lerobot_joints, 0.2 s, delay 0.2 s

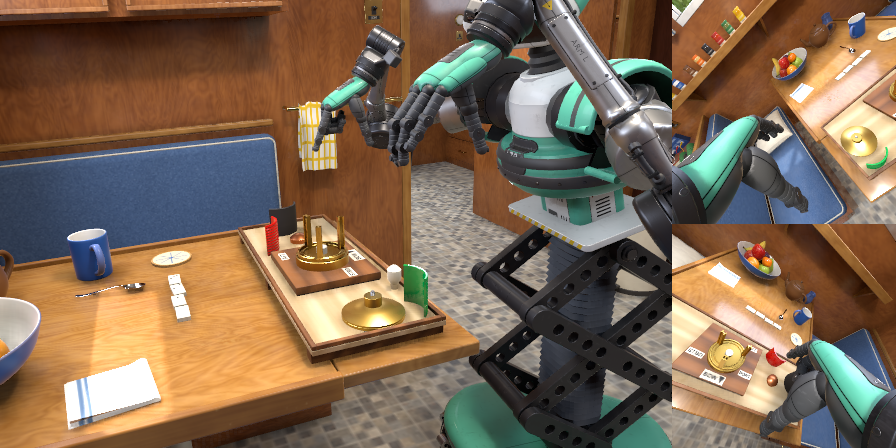R joints 78 45 -35 132 59 -115 58, 460 -156 261, 0 0 -100, 100 0 0, 72, tips 15 -12 123, 16 105 124, 6 44 75, -10 40 67, -21 39 59. L joints 68 62 -5 125 74 -115 37, 443 308 328, 0 0 -100, -100 0 0, 96, tips 15 12 123, 21 -106 124, 4 -106 125, -13 -107 122, -28 -104 102. Torso joints 155. Base. Camera 730 965 471, -20 -93 -32, -97 23 -5
{"right_j1.pos": 77.7, "right_j2.pos": 45.3, "right_j3.pos": -34.5, "right_j4.pos": 131.7, "right_j5.pos": 59.3, "right_j6.pos": -115.1, "right_j7.pos": 58.4, "right_grip.pos": 75, "right_thumb_x.pos": 15.1, "right_thumb_y.pos": -12.3, "right_thumb_z.pos": 123.0, "right_index_x.pos": 15.5, "right_index_y.pos": 105.5, "right_index_z.pos": 123.8, "right_middle_x.pos": 5.9, "right_middle_y.pos": 44.0, "right_middle_z.pos": 74.7, "right_ring_x.pos": -10.1, "right_ring_y.pos": 39.9, "right_ring_z.pos": 66.9, "right_little_x.pos": -21.1, "right_little_y.pos": 38.8, "right_little_z.pos": 59.4, "left_j1.pos": 67.7, "left_j2.pos": 62.2, "left_j3.pos": -5.4, "left_j4.pos": 124.7, "left_j5.pos": 73.9, "left_j6.pos": -115.1, "left_j7.pos": 36.5, "left_grip.pos": 100, "left_thumb_x.pos": 15.1, "left_thumb_y.pos": 12.0, "left_thumb_z.pos": 123.1, "left_index_x.pos": 21.1, "left_index_y.pos": -105.7, "left_index_z.pos": 124.2, "left_middle_x.pos": 4.0, "left_middle_y.pos": -106.2, "left_middle_z.pos": 125.3, "left_ring_x.pos": -12.5, "left_ring_y.pos": -106.9, "left_ring_z.pos": 121.5, "left_little_x.pos": -28.1, "left_little_y.pos": -104.4, "left_little_z.pos": 102.2, "t1.pos": 154.9, "forward.pos": 0.0, "left.pos": 0.0, "turn_left.pos": 0.0}

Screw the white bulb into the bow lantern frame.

{"right_j1.pos": 77.1, "right_j2.pos": 46.2, "right_j3.pos": -33.6, "right_j4.pos": 132.2, "right_j5.pos": 59.8, "right_j6.pos": -114.8, "right_j7.pos": 58.2, "right_grip.pos": 75, "right_thumb_x.pos": 14.9, "right_thumb_y.pos": -11.9, "right_thumb_z.pos": 123.1, "right_index_x.pos": 15.7, "right_index_y.pos": 105.6, "right_index_z.pos": 124.2, "right_middle_x.pos": 5.9, "right_middle_y.pos": 43.9, "right_middle_z.pos": 74.6, "right_ring_x.pos": -10.2, "right_ring_y.pos": 39.6, "right_ring_z.pos": 67.3, "right_little_x.pos": -21.6, "right_little_y.pos": 38.5, "right_little_z.pos": 59.9, "left_j1.pos": 69.1, "left_j2.pos": 61.8, "left_j3.pos": -6.3, "left_j4.pos": 125.1, "left_j5.pos": 74.0, "left_j6.pos": -115.8, "left_j7.pos": 37.3, "left_grip.pos": 100, "left_thumb_x.pos": 15.1, "left_thumb_y.pos": 12.0, "left_thumb_z.pos": 123.1, "left_index_x.pos": 21.1, "left_index_y.pos": -105.7, "left_index_z.pos": 124.2, "left_middle_x.pos": 4.0, "left_middle_y.pos": -106.2, "left_middle_z.pos": 125.3, "left_ring_x.pos": -12.5, "left_ring_y.pos": -106.9, "left_ring_z.pos": 121.5, "left_little_x.pos": -28.1, "left_little_y.pos": -104.4, "left_little_z.pos": 102.2, "t1.pos": 155.0, "forward.pos": 29.5, "left.pos": 40.6, "turn_left.pos": 6.9}
